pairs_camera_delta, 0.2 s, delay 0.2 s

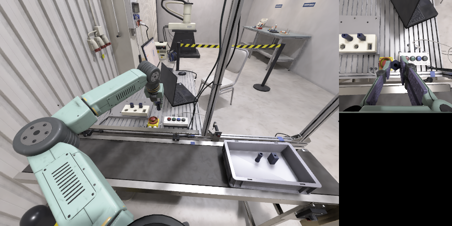R -64 -57 719, 7 42 91, 100 3 -9, 21. Base. Camera 581, 0 -78 -63

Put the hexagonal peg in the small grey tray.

position x=+76 y=+49 z=-56 rotation rx=-0.7 ry=+1.2 rz=-0.4 grip=-10 | base forward=+0 left=+0 turn_left=+0.0
